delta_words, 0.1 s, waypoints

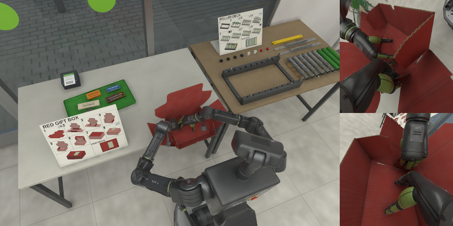R 138 1301 741, -4 100 0, -100 -4 8, 78, tips 16 -2 126, 21 88 129, 4 95 125, -12 95 122, -28 96 106. L 17 1273 729, -36 84 42, -91 -21 -36, 0, tips 16 -37 124, 23 -50 126, 4 -50 123, -12 -47 121, -28 -49 109. Base. Camera 1319, 2 83 55, 100 -2 0

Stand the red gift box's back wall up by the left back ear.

R right 35 up 48 near 3 tipnear 1 ccw 14 tipleft 9 close 23t500520502i500497499m500497501r500497500l500499501 L left 1 down 8 near 1 tipnear 1 tipright 1t504476490i497516493m500501500r500501500l500500500 B500500500
